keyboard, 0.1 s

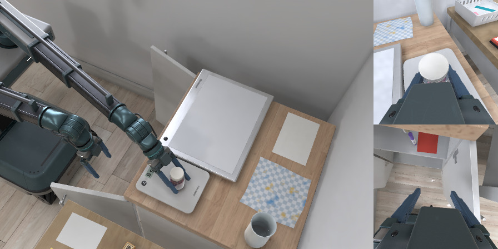R -283 1282 601, 25 96 -10, -39 0 -92, 80. L 11 1206 498, 59 64 -50, -64 0 -76, 53. Camera 1997, 2 85 52, 100 -3 0

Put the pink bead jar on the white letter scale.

L> z27
